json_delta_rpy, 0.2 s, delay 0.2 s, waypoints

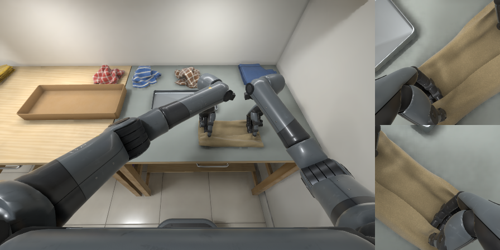R 509 -294 31, -77 0 -64, 64 0 -77, 9, tips 17 34 124, 25 60 125, 6 60 124, -13 40 67. L 507 -96 30, -77 0 -64, -64 0 77, 9, tips 16 -34 123, 25 -59 124, 6 -60 125, -13 -40 67. Base. Head 0 54. Camera 123 0 629, 58 0 -81, 0 -100 0

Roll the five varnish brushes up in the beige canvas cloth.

{"right": {"position": {"x": 14.0, "y": 0.0, "z": 0.0}, "grip": 0.09, "thumb": {"thumb_x": 0.1, "thumb_y": 0.7, "thumb_z": 0.0}, "index": {"index_x": -0.2, "index_y": -0.3, "index_z": 0.0}, "middle": {"middle_x": 0.0, "middle_y": 0.1, "middle_z": 0.0}, "ring": {"ring_x": -0.2, "ring_y": -0.1, "ring_z": -0.1}}, "left": {"position": {"x": 14.0, "y": 0.0, "z": 2.0}, "grip": 0.09, "thumb": {"thumb_x": 0.1, "thumb_y": 0.3, "thumb_z": 0.0}, "index": {"index_x": -0.3, "index_y": -0.2, "index_z": 0.0}, "middle": {"middle_x": 0.0, "middle_y": 0.5, "middle_z": 0.1}, "ring": {"ring_x": -0.4, "ring_y": -0.2, "ring_z": -0.8}}, "base": {"forward": 0.3, "left": 0.0, "turn_left": 0.1}}
